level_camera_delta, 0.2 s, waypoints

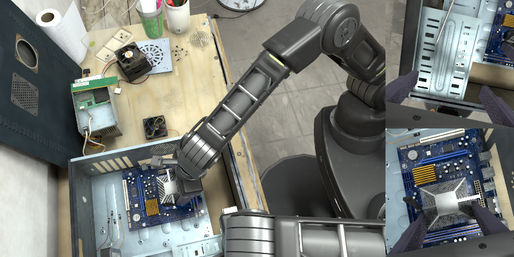R -63 826 197, -25 97 -6, -22 0 98, 75. L 64 663 25, 0 100 0, -18 0 98, 110. Camera 885, -3 91 41, 100 3 0

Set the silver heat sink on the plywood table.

R501480501500500500490 L500500500500500500500
